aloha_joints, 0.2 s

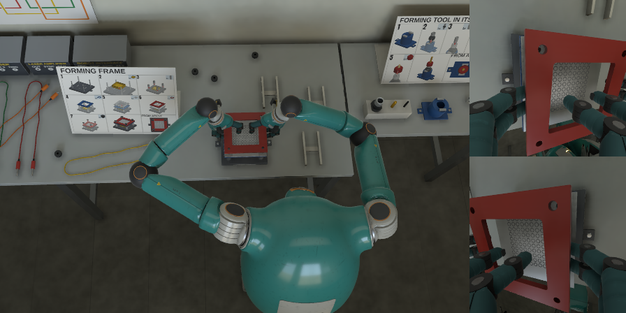R joints 91 23 -48 95 -101 93 -6, 433 118 123, -1 37 -93, 1 -93 -37, 41, tips 0 -29 146, 12 28 146, -12 29 146. L joints 67 80 -35 115 -74 84 -38, 431 225 122, 0 -37 -93, 1 -93 37, 40, tips 0 29 145, 12 -28 147, -12 -29 147. Torso joints 441. Base. Camera -236 294 1784, 33 -5 -94, -2 -100 4
[1.169, 1.395, -0.606, 2.010, -1.295, 1.467, -0.668, 0.32, 0.000, 0.029, 0.145, 0.012, -0.028, 0.147, -0.012, -0.029, 0.147, 1.594, 0.400, -0.835, 1.662, -1.765, 1.618, -0.112, 0.32, 0.000, -0.029, 0.146, 0.012, 0.028, 0.146, -0.012, 0.029, 0.146, 0.441, 0.000, 0.000, 0.000]

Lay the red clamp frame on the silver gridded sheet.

[1.171, 1.394, -0.607, 2.010, -1.296, 1.469, -0.666, 0.31, 0.000, 0.029, 0.145, 0.012, -0.027, 0.146, -0.012, -0.027, 0.147, 1.595, 0.400, -0.834, 1.660, -1.764, 1.619, -0.113, 0.31, 0.000, -0.029, 0.146, 0.012, 0.027, 0.146, -0.012, 0.028, 0.146, 0.442, 0.000, 0.000, 0.000]
